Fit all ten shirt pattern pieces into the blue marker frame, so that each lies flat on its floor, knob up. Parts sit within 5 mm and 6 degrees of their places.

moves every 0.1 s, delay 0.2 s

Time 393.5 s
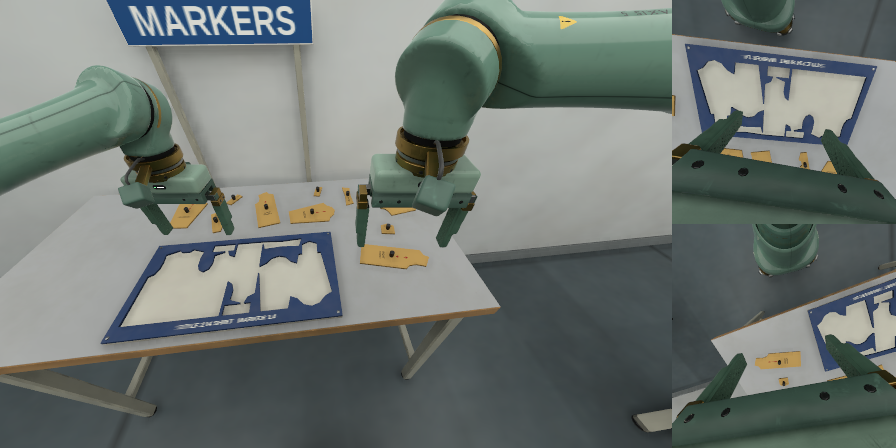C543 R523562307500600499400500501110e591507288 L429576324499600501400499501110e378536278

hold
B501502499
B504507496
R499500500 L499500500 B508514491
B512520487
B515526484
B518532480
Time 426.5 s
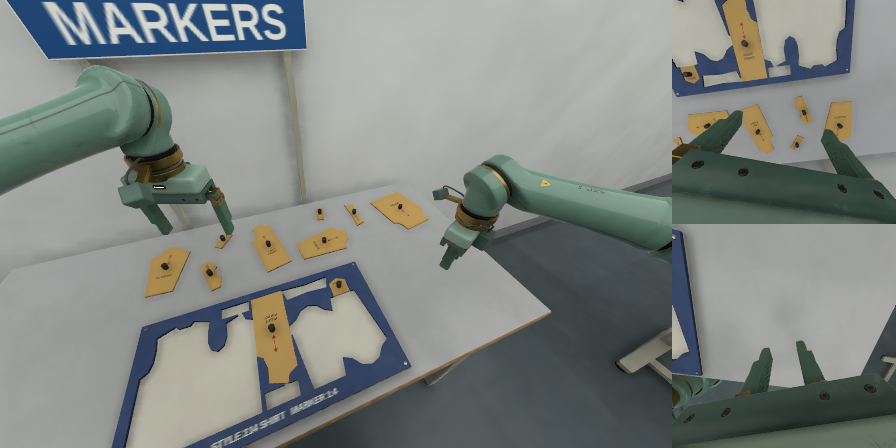C543 R567607329499600501579500562034e616545277 L429576324499600501400499501110e377536278

R532499502500514499500
R525500501500511499500
R518500500500508500500
R510499500500504500500
R504499500500502499500
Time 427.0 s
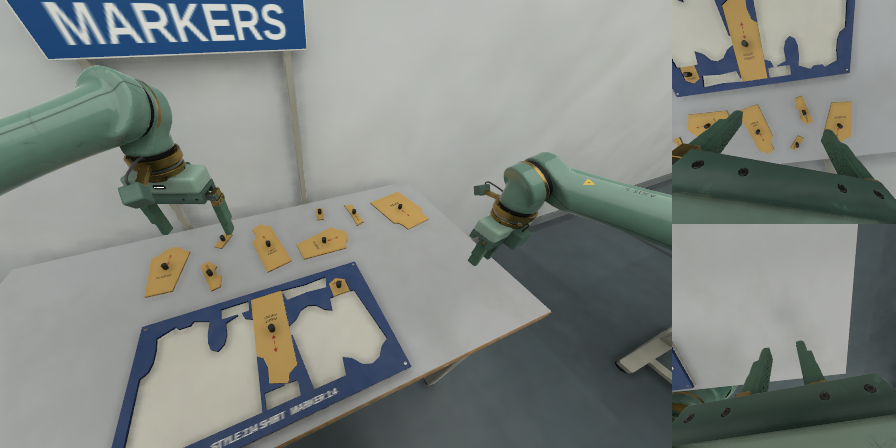C543 R582606331499600501591500541034e621545270 L429576324499600501400499501110e378536278

hold
R501500500500500500500
hold
hold
L500501500
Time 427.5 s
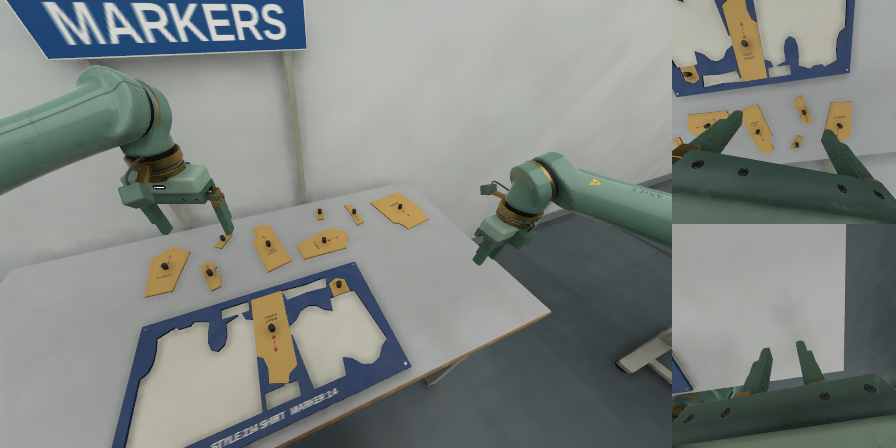C543 R583606331500600501592500540034e621545270 L429576324499600501400499501110e378536278

L499503500500501500494
L496508501500504500500
L494514502500506500490
R499499499 L491519505500510500500
L488523507500513500486
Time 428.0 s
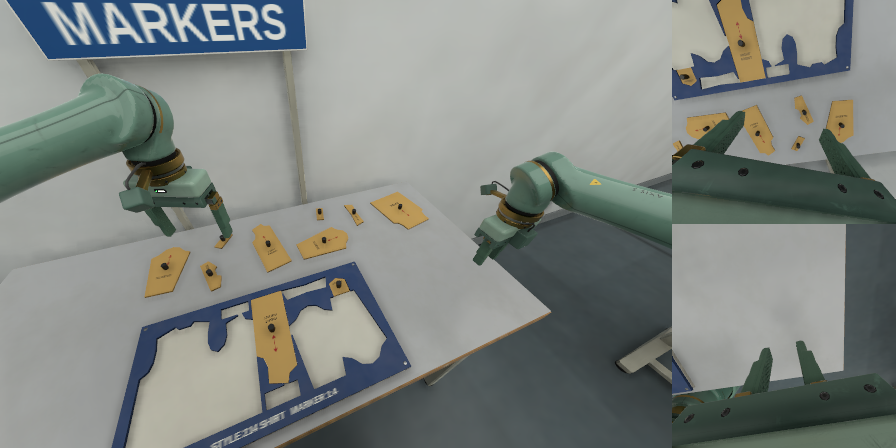C543 R583606331500600501592500540034e621545270 L428578325499600501400499505094e377537278

L486525508501515500500
L485526507501517500487
L485526507500517500500
L484526508500517500486
L484526508501518500500
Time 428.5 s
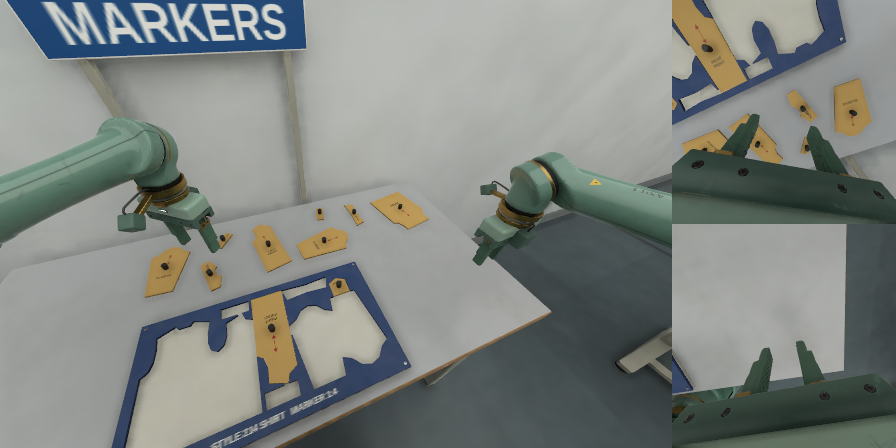C543 R583606331500600501592500540034e621545270 L420594330500600501406500535067e376549275

L485525508501518500490
L486525507501515500500
L488526506501513501496
L491525504500510501500
L494524503500507500500
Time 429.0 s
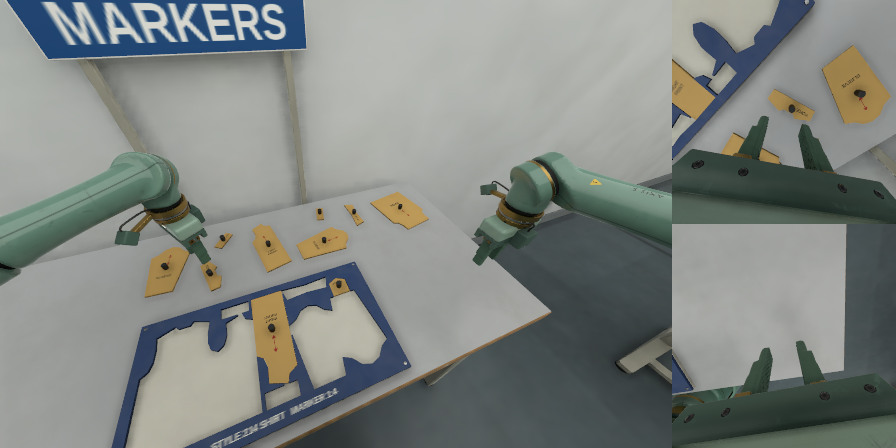C543 R583606331500600501592500540034e621545270 L411608335500600501422499562039e376557273

L497521502501504500500
L499517501501502500500
L500509500
L500503500
hold
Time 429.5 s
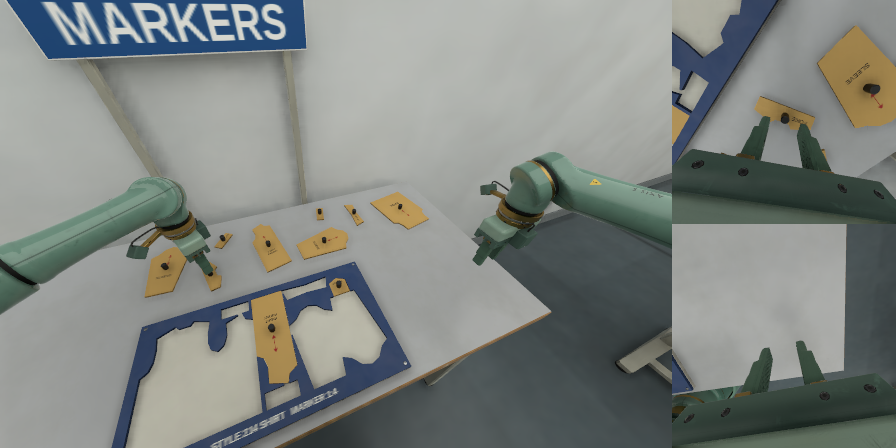C543 R583606331500600501592500540034e621545270 L410619336500600501427499568039e377562272

hold
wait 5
L500502499
L501504499500500500493
L501508500
L500511500500500500496
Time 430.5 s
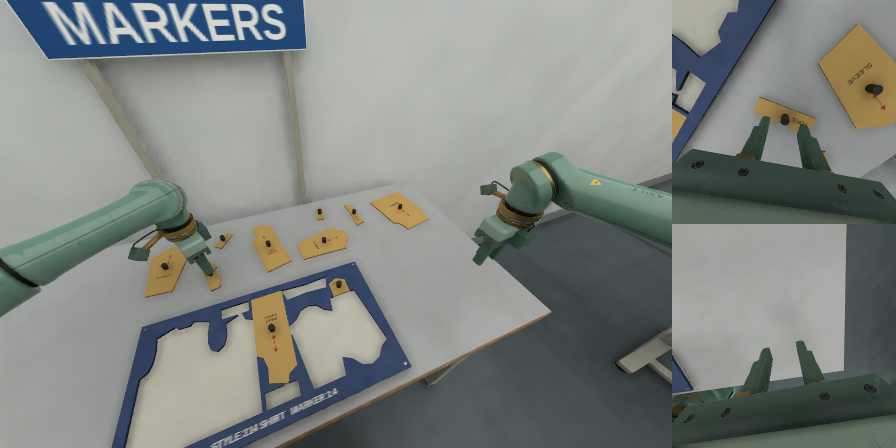C543 R583606331500600501592500540034e621545270 L410620336500600501427499568032e377563272

L500513500
L500512500
L500509500
L500506500
hold
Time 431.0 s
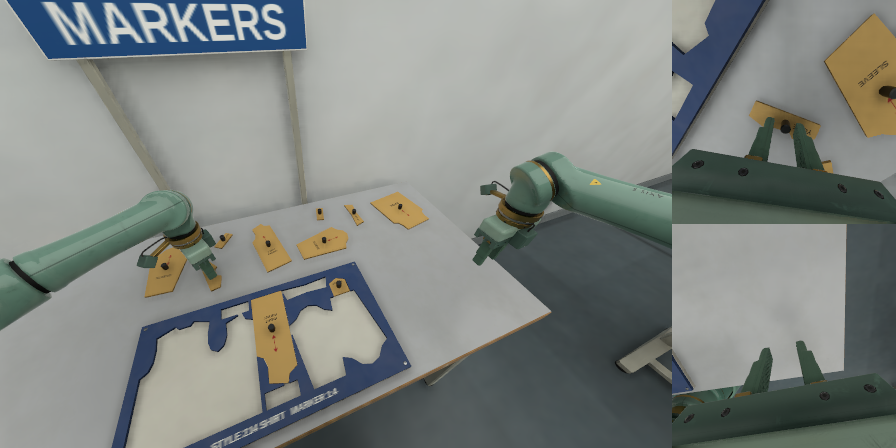C543 R583606331500600501592500540034e621545270 L410626336500600501427499568028e378565272

L500500500500500500497
L500499500500500500472
hold
hold
hold
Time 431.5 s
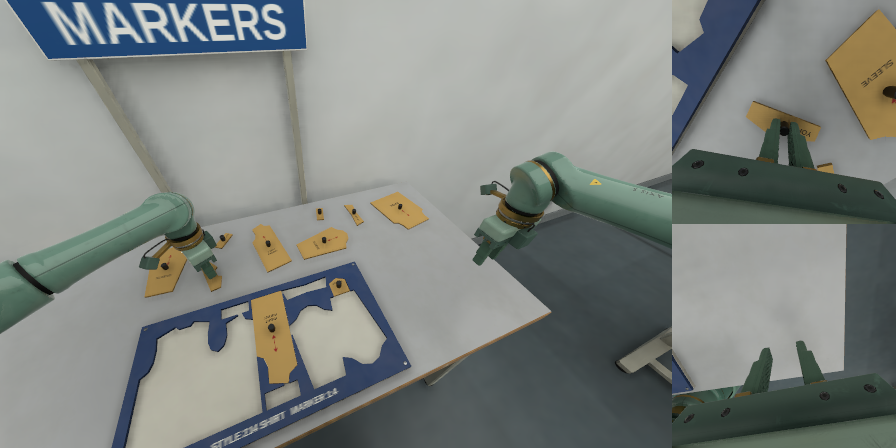C543 R583606331500600501592500540034e621545270 L410627336500600501427499568013e379566272

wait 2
L500499499
L500497499
L500493500
L500489500
L500488500
L499488499
L499490498500499500500
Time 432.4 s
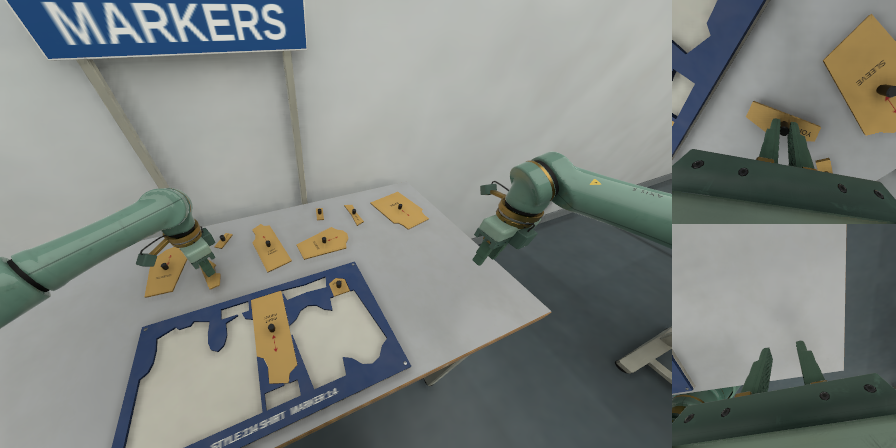C543 R583606331500600501592500540034e621545270 L410623336500600501427499568013e378564272

L500494496500497500500
L501498494500494501500
L501500491500491500500
L500499487500488500500
L500499483500486500500
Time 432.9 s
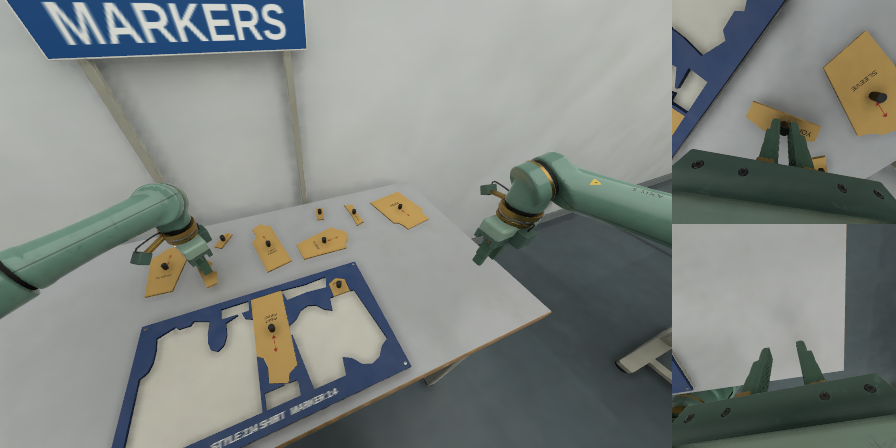C543 R583606331500600501592500540034e621545270 L410621334500600502421499561013e376563271

L501499482500484500500
L501499481500483500500
L501500480499482499500
L501500480499482499500
L500500480500483500500
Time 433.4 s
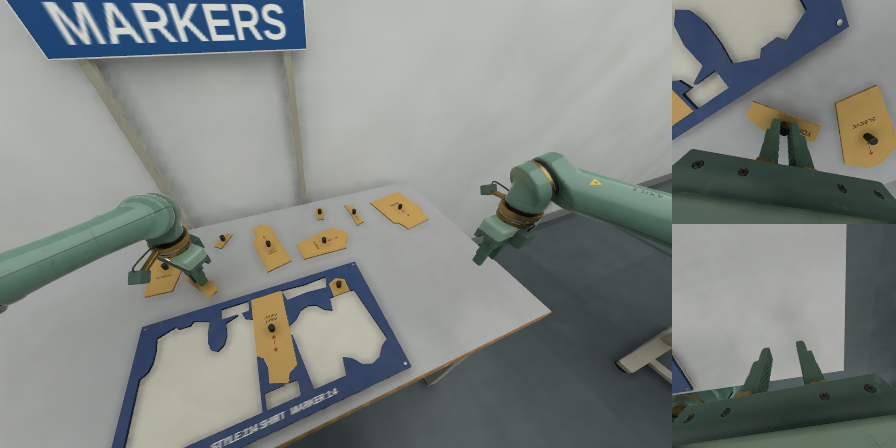C543 R583606331500600501592500540034e621545270 L411620323499600502406499533013e371560264

L500500480500483500500
L501500480500483500500
L501500481500483500500
L501499481499482500500
L501499480499482499500
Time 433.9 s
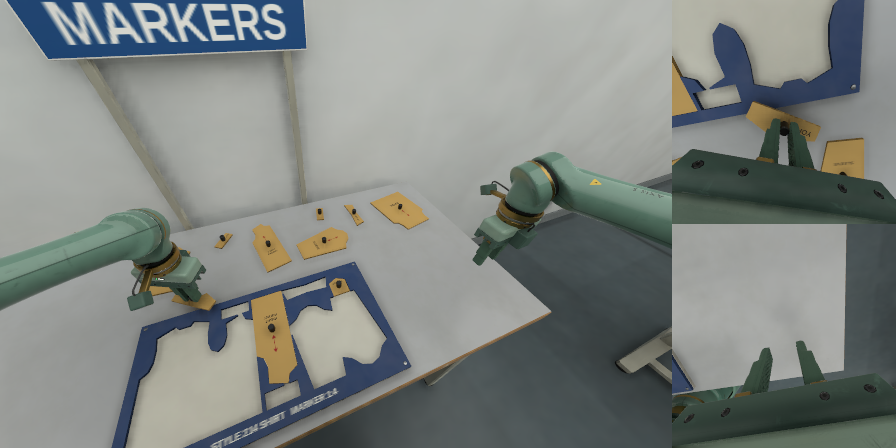C543 R583606331500600501592500540034e621545270 L411621313498600502400498504013e367558259

L501499480500483499500
L500499481500483500500
L500500482500483500500
L501501483500485500500
L501501485500487500500
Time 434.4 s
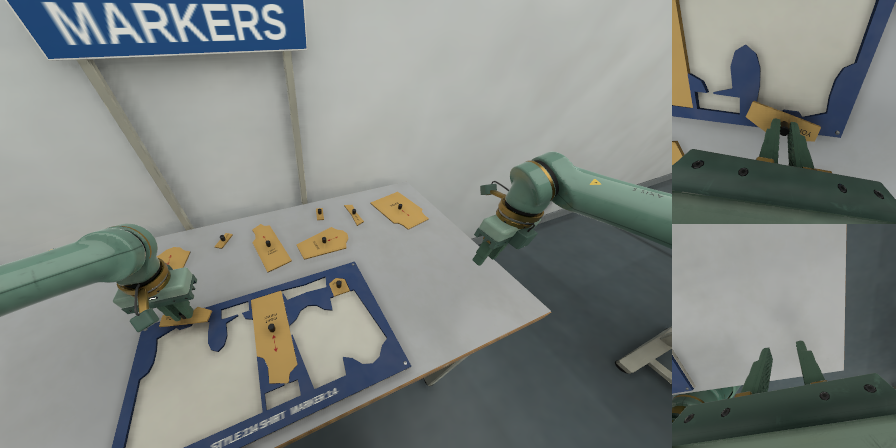C543 R583606331500600501592500540034e621545270 L412621301498600501406499467013e363554251

L500502488499490500500
L500504492499494500500
L500504495500496500500
L500503497
L500502499
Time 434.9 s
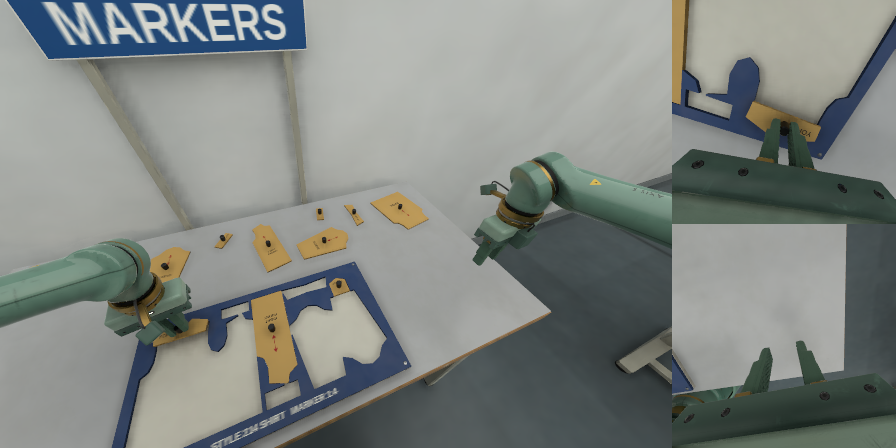C543 R583606331500600501592500540034e621545270 L413622295498600500413499451013e362553248

L500501500
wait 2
L500500500
hold
L500502500
L499503500
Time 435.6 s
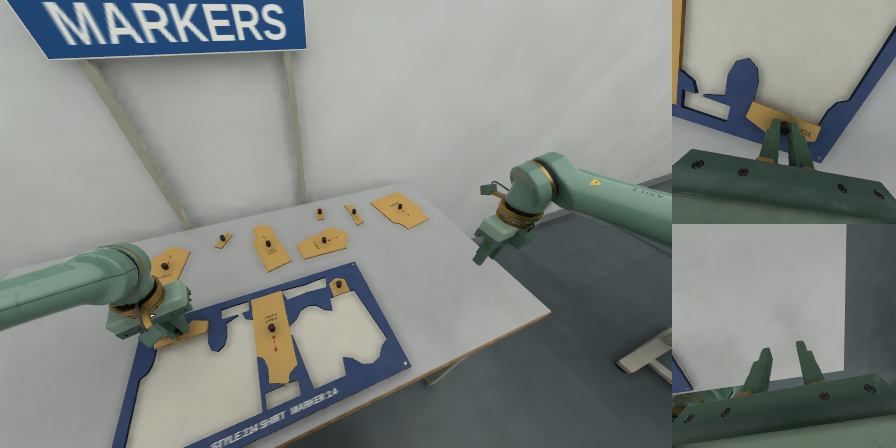C543 R583606331500600501592500540034e621545270 L413623295498600501413499451013e362553248

L499503500
L500504499
L500503499
L500502500
hold
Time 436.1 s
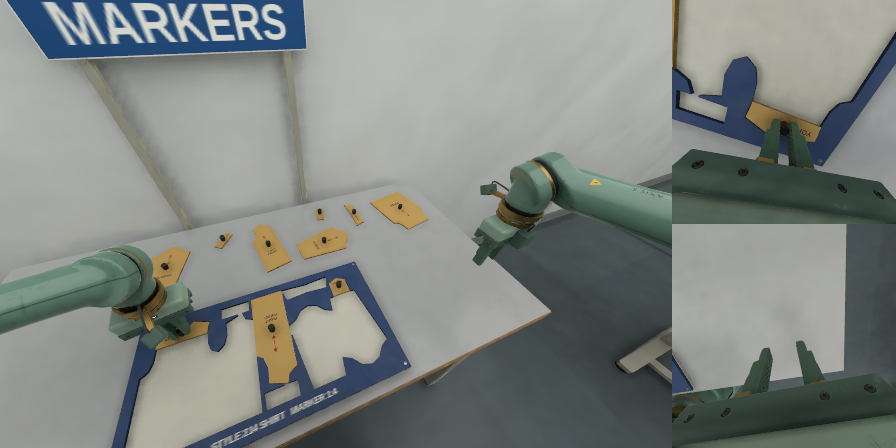C543 R583606331500600501592500540034e621545270 L412625295498600501413499451013e362554248

hold
hold
L499501501500499500500
hold
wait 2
L500501500500500500516
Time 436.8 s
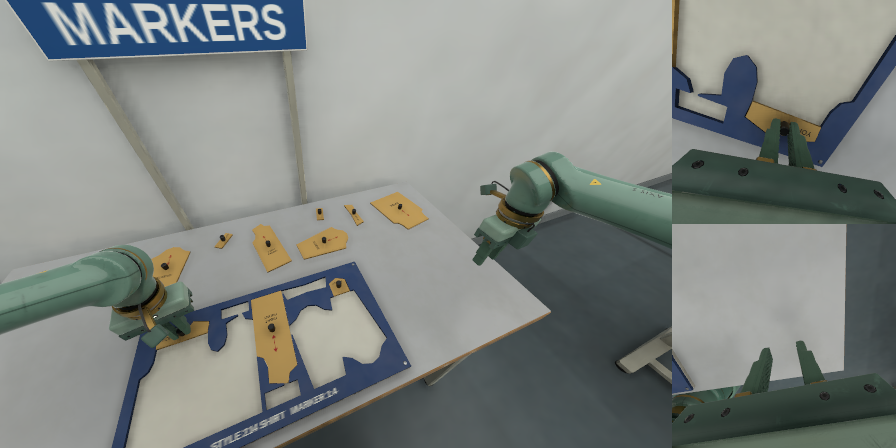C543 R583606331500600501592500540034e621545270 L412625296499600500413499450013e362554248

hold
hold
L500499500
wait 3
L500498500
L500496500501500500500
L500491500
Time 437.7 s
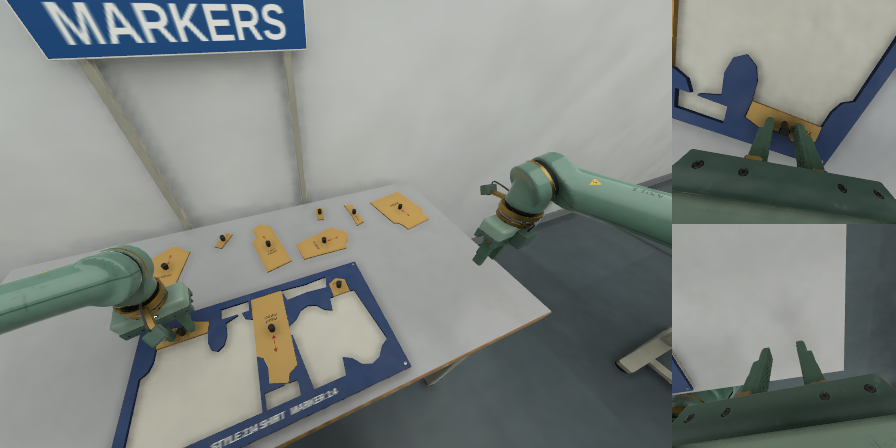C543 R583606331500600501592500540034e621545270 L412625296499600500413499450029e362554248

L501487500
L501485501500499500500
L499485504500498500500
L499490511500497500500
L499495519500495500500
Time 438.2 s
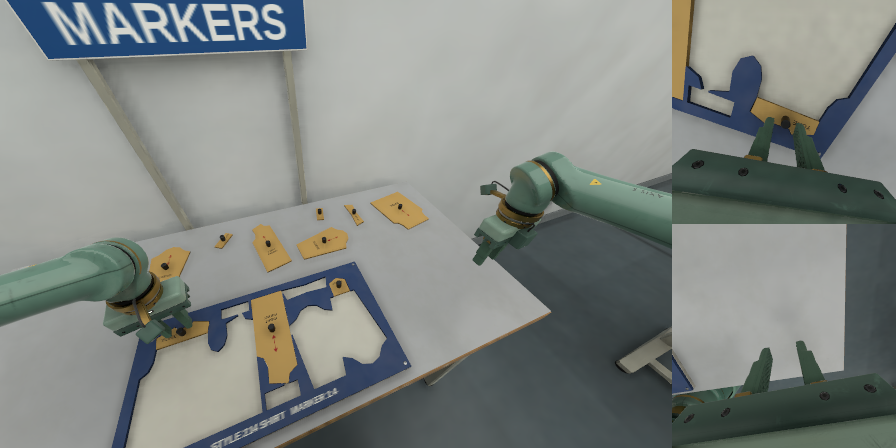C543 R583606331500600501592500540034e621545270 L413619297499600502414500449029e362552248

L499497528499492500500
L499498536500491500503
L499499541500489500500
L498499543500488500503
L498499543501488500500
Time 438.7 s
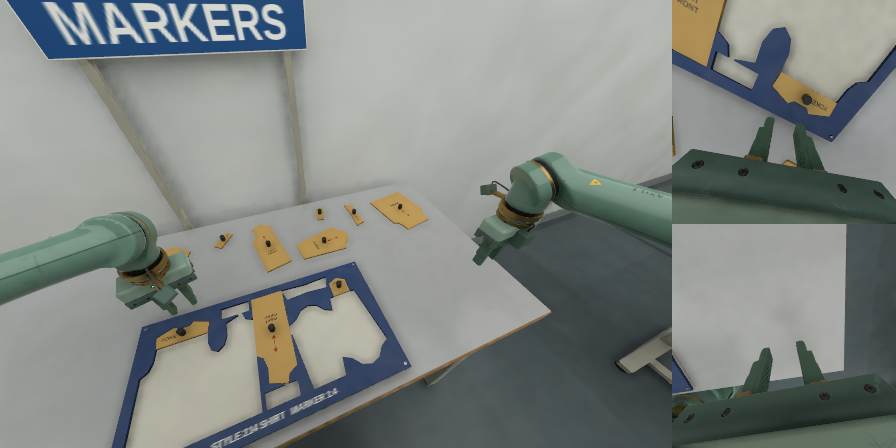C543 R583606331500600501592500540034e621545270 L412617311499600500421499438032e367556259

L497498543501488501500
L496499544501488501500
L496500544501488500503
L496501544501488500500
L496501545501488501500
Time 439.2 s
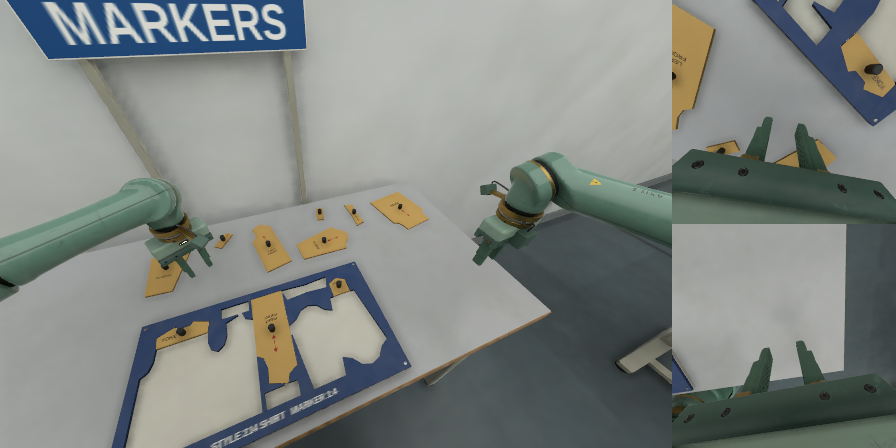C543 R583606331500600501592500540034e621545270 L411617336499600499438499422036e378559275

L497501544501488501500
L498502541502489501500
L498503534502491501500
L497503527501493501503
L498502518501495500500
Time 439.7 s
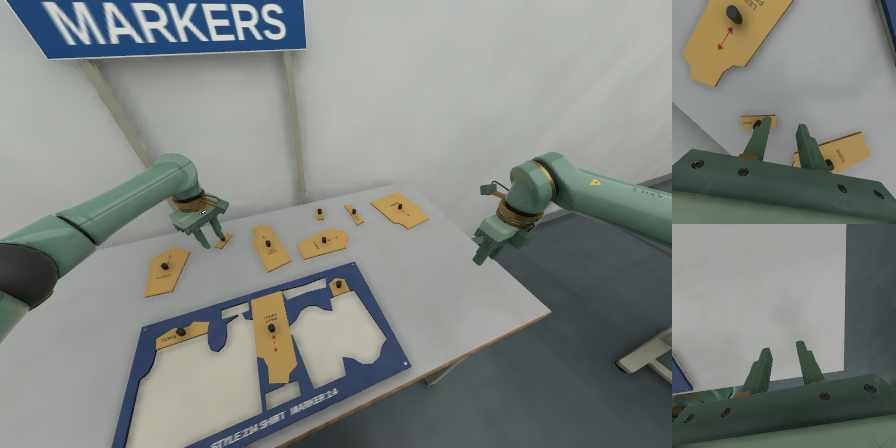C543 R583606331500600501592500540034e621545270 L409618359499600499457499410036e397559291

L499501511502497500500
L499500506
L499500502
L499500500500500501500
hold
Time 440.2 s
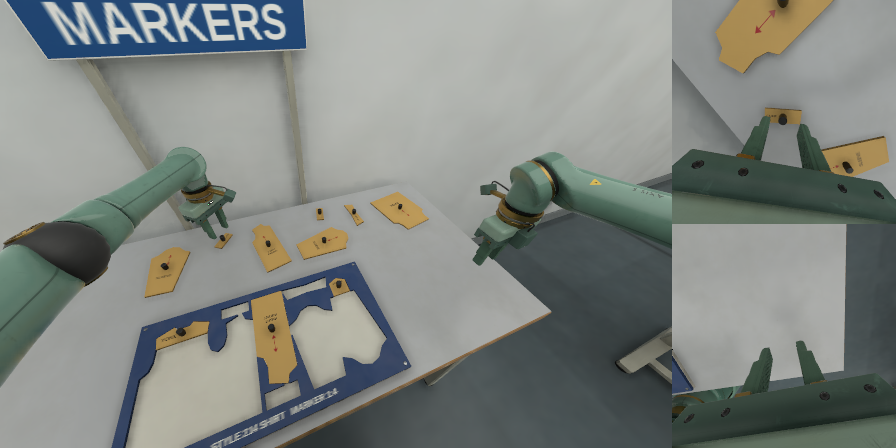C543 R583606331500600501592500540034e621545270 L409619367499600500463500407039e405557296

L500499500
hold
L500500500
L500502500
L499505500500500500493
L499509500
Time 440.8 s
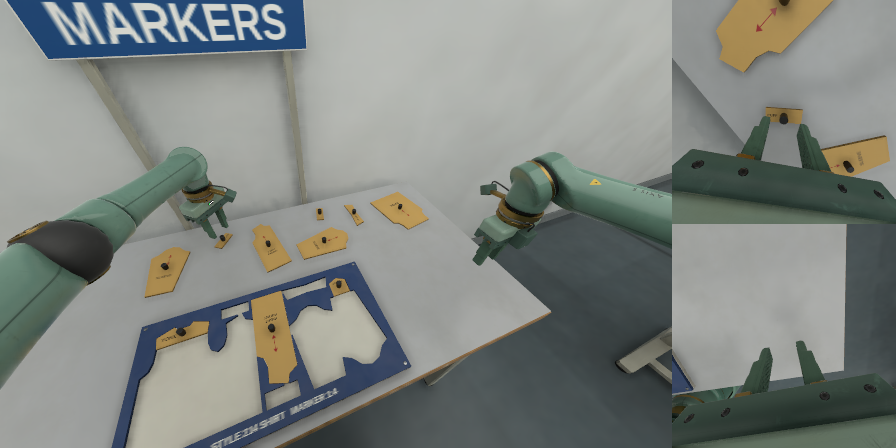C543 R583606331500600501592500540034e621545270 L409619367498600500463499407039e406557296

L500511500500500500497
L500512500
L499512500
L499509500
L500506500
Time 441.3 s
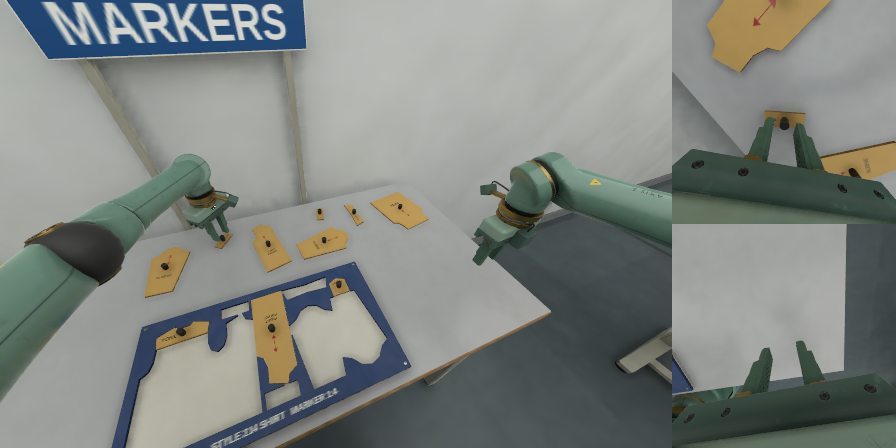C543 R583606331500600501592500540034e621545270 L408625367498600499463499407029e410559297

hold
L500500500501500500497
hold
L500500499500500500475
hold
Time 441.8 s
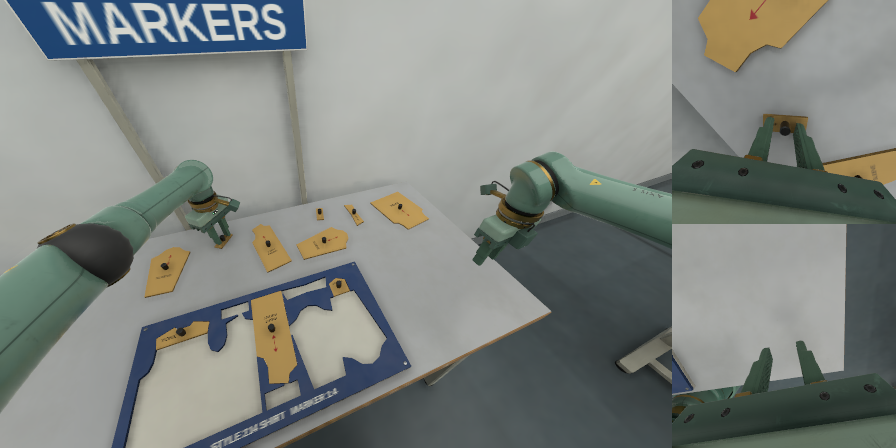C543 R583606331500600501592500540034e621545270 L408627367498600500463500407026e410560297

hold
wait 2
L500498500
L500497499500500499500
L499493499
L499489499
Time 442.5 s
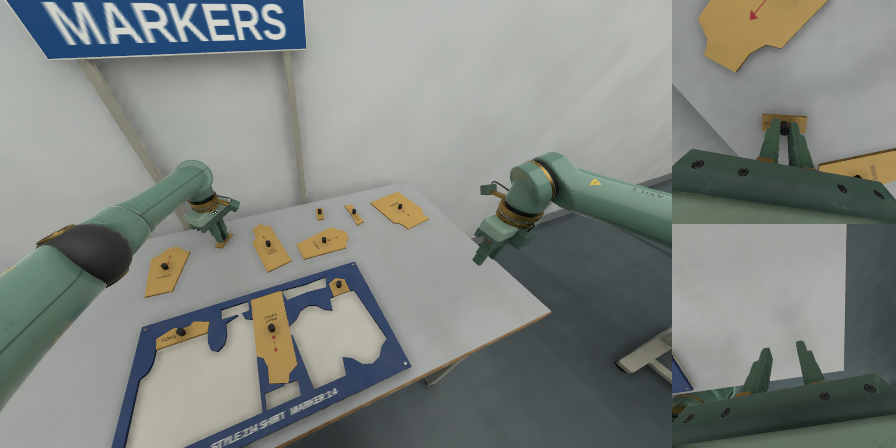C543 R583606331500600501592500540034e621545270 L408627367498600500463499407013e410560297

L500487499
L501487499
L501490497500501500500
L503495494500502500500
L506499489500505500500
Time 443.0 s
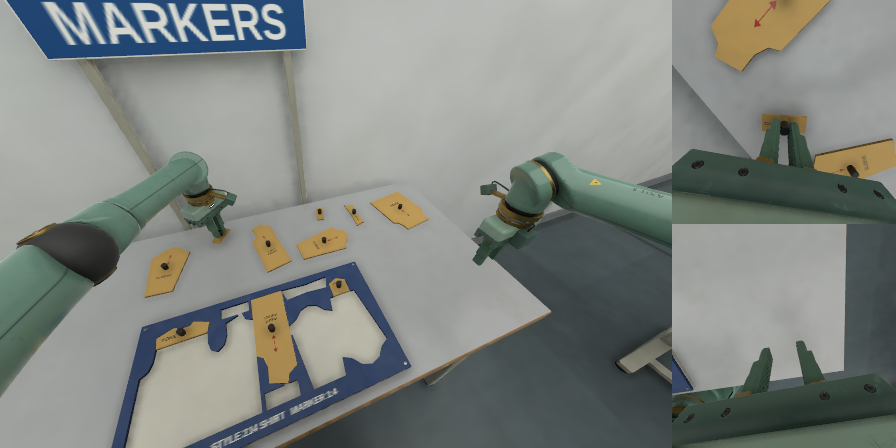C543 R583606331500600501592500540034e621545270 L408621367499600500463500407013e407558296

L508500483500509500500
L510500476500512500500
L513500470499514499500
L515500466499515499500
L516501465499516500500
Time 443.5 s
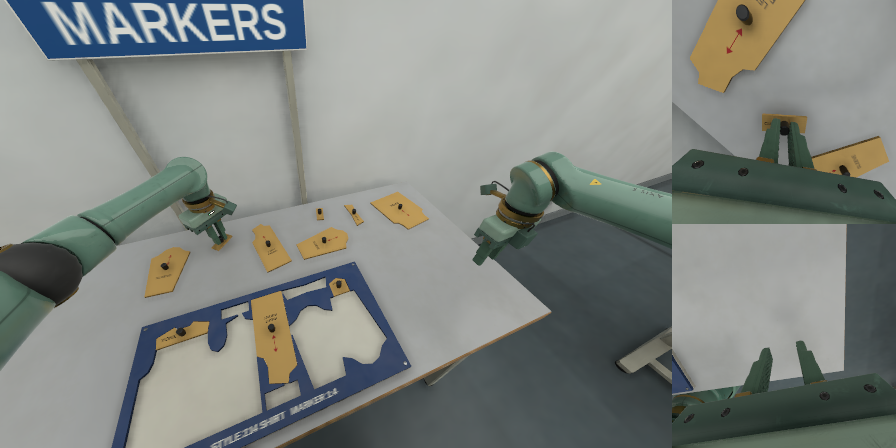C543 R583606331500600501592500540034e621545270 L413621356499600501446500416013e393562287

L517501465499517500500
L518501466499517500500
L517500466499517499500
L517499467499516499500
L517498467499516500500
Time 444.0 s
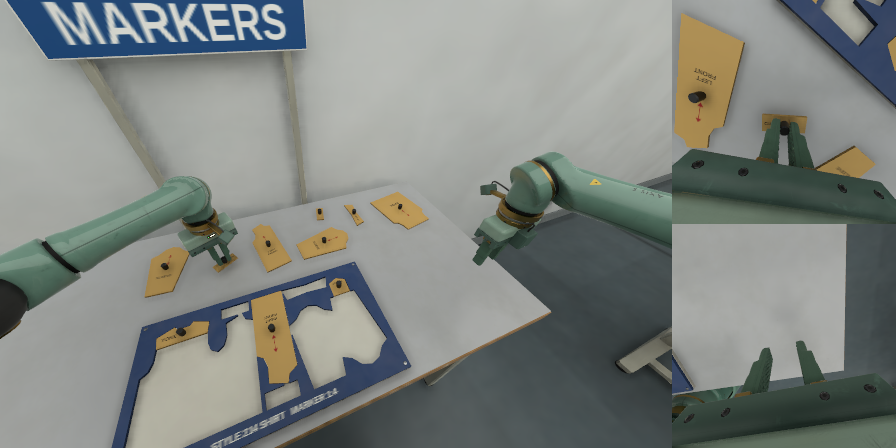C543 R583606331499600501592500540034e621545270 L421621339498600501425500434013e384564279

L516499467499517500500
L516499467499517500500
L515499468499516500500
L514500471499515500500
L513502475499513500500
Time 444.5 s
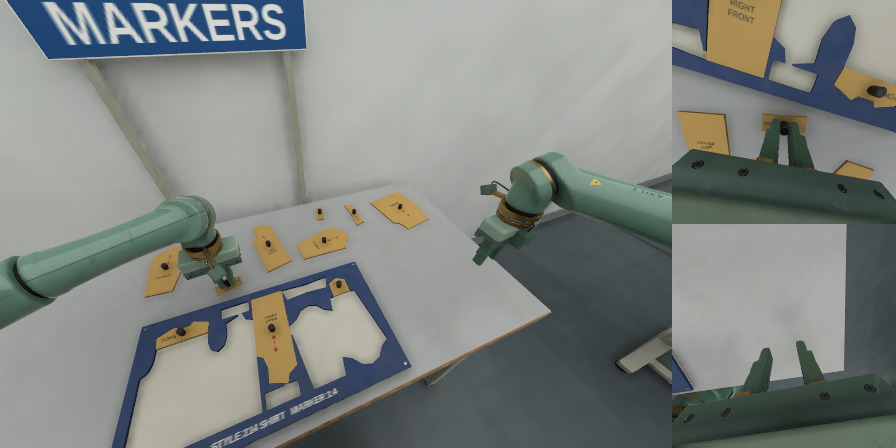C543 R583606331500600501592500540034e621545270 L430621321499600502408499461013e378564273

L511502480500510500500
L508502486500507500500
L504503492
L502504496
L501503499500501499500
